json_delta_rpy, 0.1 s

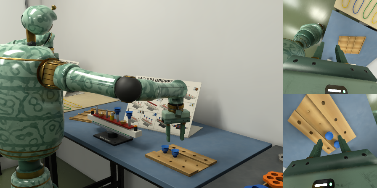R 455 -491 97, 0 0 -100, -90 44 0, 51. L 283 345 289, -1 -1 -100, 98 18 -1, 37. Base. Camera -465 -1359 586, 63 74 -23, 76 -65 -1

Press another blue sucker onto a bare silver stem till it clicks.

{"right": {"position": {"x": 0.2, "y": -0.6, "z": -9.2}}}
